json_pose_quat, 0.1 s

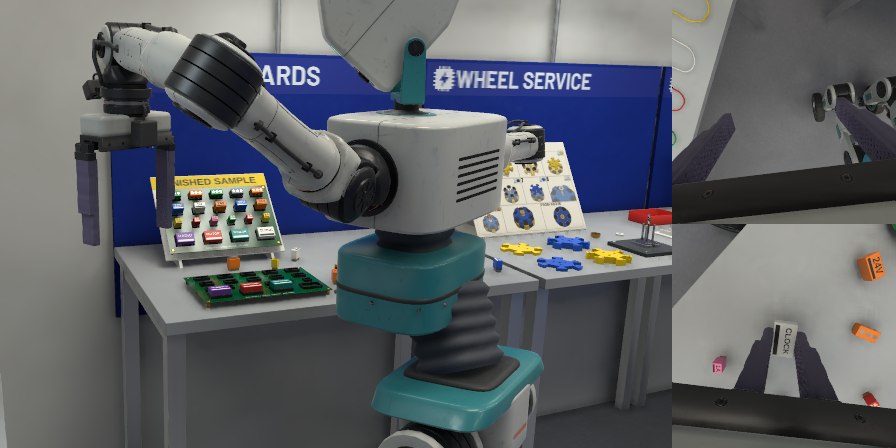R 315 -417 52, 0 0 -100, 99 13 0, 27. L 308 391 270, 0 0 -100, 0 -100 0, 128. Base. Camera -524 1145 529, 52 -82 -22, -84 -54 3
{"right": {"position": [0.315, -0.417, 0.052], "rotation": [0.001, -0.660, -0.752, -0.001], "gripper": 0.027}, "left": {"position": [0.308, 0.391, 0.270], "rotation": [0.000, -1.000, -0.001, -0.001], "gripper": 0.128}, "base": [0.000, 0.000, 0.000]}

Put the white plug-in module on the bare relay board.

{"right": {"position": [0.324, -0.394, 0.071], "rotation": [0.000, -0.689, -0.725, 0.003], "gripper": 0.000}, "left": {"position": [0.309, 0.391, 0.270]}}
